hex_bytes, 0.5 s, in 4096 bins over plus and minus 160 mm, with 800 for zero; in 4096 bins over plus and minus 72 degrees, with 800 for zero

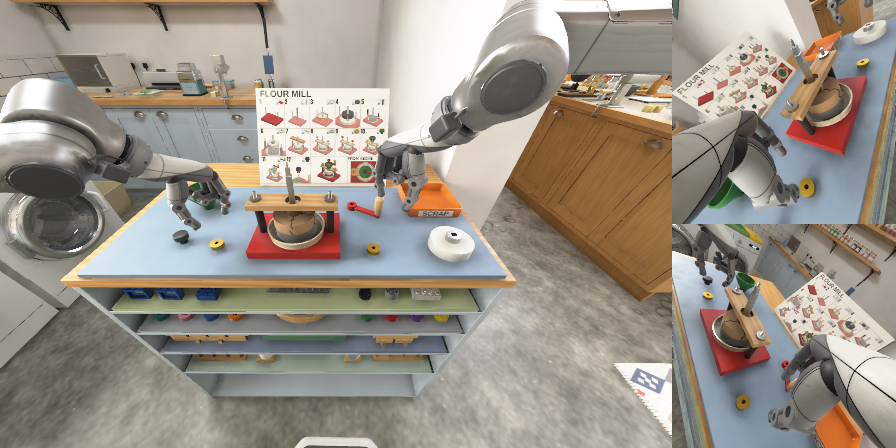R 107 227 358, 0 100 0, -56 0 83, 27, tips 14 20 134, 16 81 136, 7 47 80, -11 43 71. L -261 282 370, 1 100 1, -58 1 -82, 28, tips 14 -20 134, 17 -82 135, 7 -47 80, -11 -43 71. Camera 381, 0 63 77, 100 0 0

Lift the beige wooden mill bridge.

7FD7FD800800800800BB28008008008008008008008008008008008008746D84AC7FE7FC6B6BB3800800800800800800800800800800800800
